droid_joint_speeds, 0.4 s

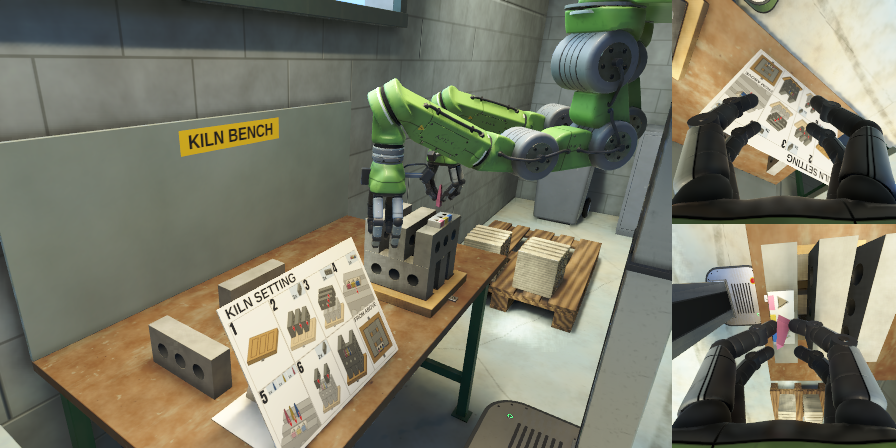R joints -37 -18 96 27 53 -134 90, 408 67 311, -5 2 -100, 100 -3 -5, 10, tips 17 -13 146, 18 13 146, -18 20 146, -18 -20 147. L joints 48 -20 91 43 116 152 16, 356 501 343, 0 0 -100, -60 80 0, 57, tips 19 36 146, 18 -37 147, -18 -36 147, -18 36 147. Torso joints 834. Base. Camera -46 1249 681, 53 -77 -35, -82 -58 3

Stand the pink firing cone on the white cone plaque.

[-0.07, 0.08, -0.20, 0.02, -0.13, 0.20, -0.07, 1.00, 0.000, 0.000, 0.000, 0.000, 0.000, 0.000, 0.000, 0.000, 0.000, 0.000, 0.000, 0.000, 0.00, 0.00, 0.00, 0.00, 0.00, 0.00, 0.00, 0.55, 0.000, 0.000, 0.000, 0.000, 0.000, 0.000, 0.000, 0.000, 0.000, 0.000, 0.000, 0.000, 0.000, 0.000, 0.000, 0.000]
